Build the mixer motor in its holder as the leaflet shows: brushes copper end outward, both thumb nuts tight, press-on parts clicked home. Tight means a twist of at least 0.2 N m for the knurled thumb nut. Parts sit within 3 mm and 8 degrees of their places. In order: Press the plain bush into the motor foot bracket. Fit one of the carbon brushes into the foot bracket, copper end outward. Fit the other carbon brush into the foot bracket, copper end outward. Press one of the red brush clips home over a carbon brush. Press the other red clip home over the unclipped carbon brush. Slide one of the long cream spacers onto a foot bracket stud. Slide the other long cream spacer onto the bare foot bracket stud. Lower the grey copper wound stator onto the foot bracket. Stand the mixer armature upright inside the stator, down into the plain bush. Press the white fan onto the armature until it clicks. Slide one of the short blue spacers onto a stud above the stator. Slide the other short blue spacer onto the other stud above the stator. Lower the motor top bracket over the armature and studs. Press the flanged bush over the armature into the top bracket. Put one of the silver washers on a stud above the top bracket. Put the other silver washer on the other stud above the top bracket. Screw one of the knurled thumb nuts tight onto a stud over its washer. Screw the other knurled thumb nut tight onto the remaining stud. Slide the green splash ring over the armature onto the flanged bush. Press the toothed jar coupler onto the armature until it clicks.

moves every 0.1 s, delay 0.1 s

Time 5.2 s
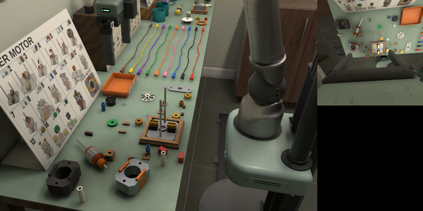C535 R477577414500600500520500598110e558536448

hold
R500502500
R500508500e500508500
R500516500e500517500
R500522500e500521500
R500526500e501520500
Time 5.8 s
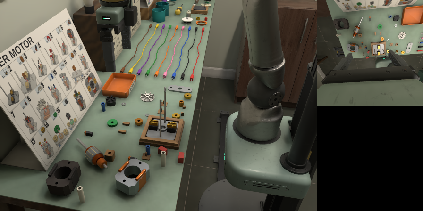C535 R477582414500600500520500598110e559540448

R500523500e501520500
R500521500e500520500
R500519500e500520500
R500519500e500520500
R500520500e500520500
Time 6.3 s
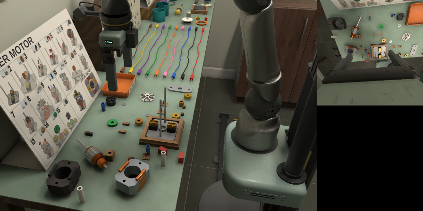C535 R477594414500600500520500598110e559551448

R500520500e500520500
R500517500e499520500
R500511500e498518500
hold
hold
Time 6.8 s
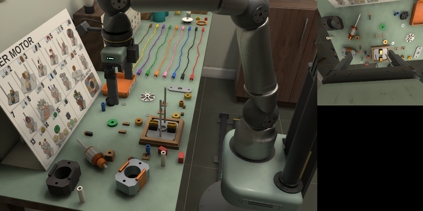C535 R477603414500600500520500598110e558562448

hold
hold
hold
R506496507501504501490
R514493516503508502464
R525500527505514504500
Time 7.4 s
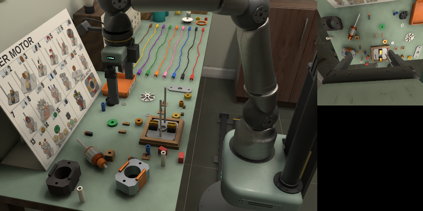C535 R477602416499600501522499597100e560562449

R533512536507520505474
R537517540507521506500
R534519537507520506500
R521512522504512503500
R507504507501504501500
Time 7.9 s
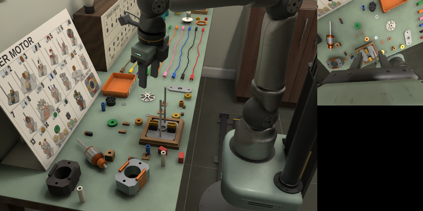C535 R494608434492599514554493584048e584558457

Re498500505
hold
hold
Re497500504
hold
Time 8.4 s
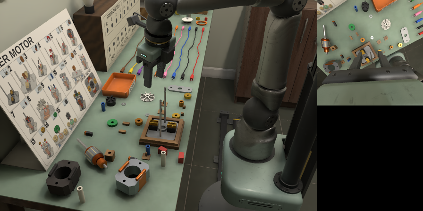C535 R496609436491598515558493581048e586558459

R504503504501502501482e503501508
R518513520503511504500e520502519
R531524533505517507500e535503527
R535529538506519508500e540506527
R532533536505519508500e538508523
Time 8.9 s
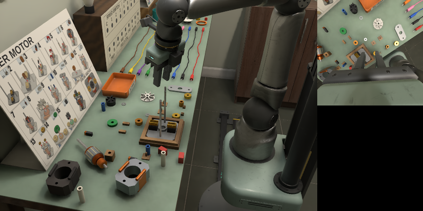C535 R504615444488597521569493572030e594558467

R530537532504517509500e534509520
R526539527504514507500e526509519
R516535517502509504500e512506513
R507526508501504502500e504502505
R503513503
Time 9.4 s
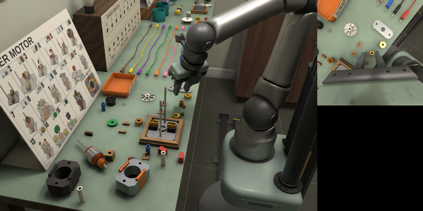C535 R518635460483593532587500549030e609563478

hold
hold
R500508499
R499516499
R500515500
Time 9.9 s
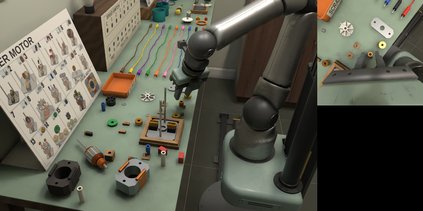C535 R519640461482593532588500548030e609563478

R500511500
R500506500
hold
hold
R500500500500500500480
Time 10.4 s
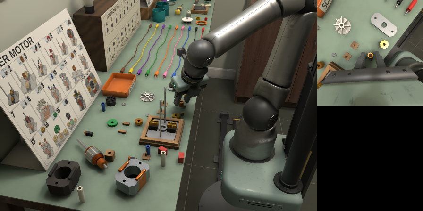C535 R518645461482593532588500548030e607562476

hold
hold
hold
hold
R500500500499500500495
hold
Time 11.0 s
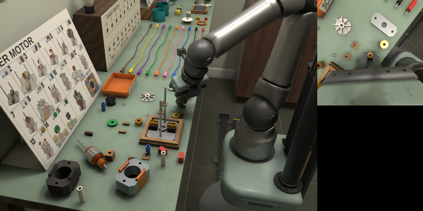C535 R518645461482593532588500548014e607562476

hold
R500487499
R499472497500498500500
R495459490500493499500e502502508
R491452482499488499500e496501507
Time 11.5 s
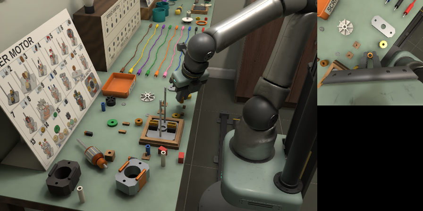C535 R518639460482593531587500549014e609563478

R488452475499483499500e492499503
R486455470499479499500e487497500
R484461465499476499500
R483466462499474500500
R481474459500472501500
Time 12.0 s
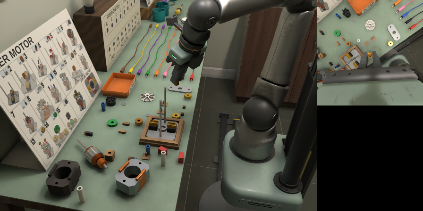C535 R512614446474594522565500576014e604562479

R480486458500471502500
R483509463501475502500
R487531472501481502500
R493540485500490501500e493499500
R498539496499497501500
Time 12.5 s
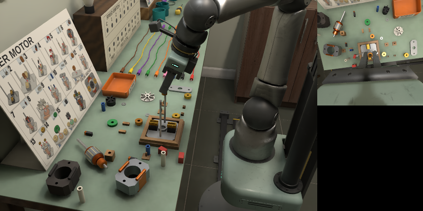C535 R502613425465593509523499597014e596560474

R500538500
R501537500
R501533500
R501526501
R500514501
